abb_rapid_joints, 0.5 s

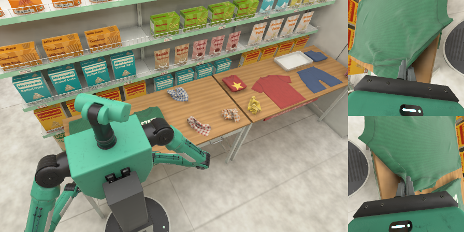R joints -18 37 -43 104 -11 -25 148, 325 -165 826, 57 37 -73, 79 0 62, 3. L joints -29 32 -24 105 -162 22 -69, 324 211 831, 58 -38 -73, -79 -1 -62, 3. Torso joints 906. Base. Camera -508 -5 2359, 56 -30 -77, -43 -90 4
T_ROB_R: MoveAbsJ [-18.4,37.2,-42.6,104.0,-10.6,-24.9,148.2], vmax, fine, tool0;
T_ROB_R: g_MoveTo 3.2;
T_ROB_L: MoveAbsJ [-28.7,31.8,-24.0,104.6,-161.7,21.8,-69.4], vmax, fine, tool0;
T_ROB_L: g_MoveTo 2.6;
Set_torso [906.1];
Set_base [0.0,0.0,0.0];

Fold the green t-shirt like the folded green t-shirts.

T_ROB_R: MoveAbsJ [-18.2,37.3,-42.6,103.8,-10.3,-24.8,148.1], vmax, fine, tool0;
T_ROB_R: g_MoveTo 5.8;
T_ROB_L: MoveAbsJ [-28.5,32.0,-24.2,104.4,-161.5,21.9,-69.4], vmax, fine, tool0;
T_ROB_L: g_MoveTo 0.0;
Set_base [0.0,-0.2,0.0];
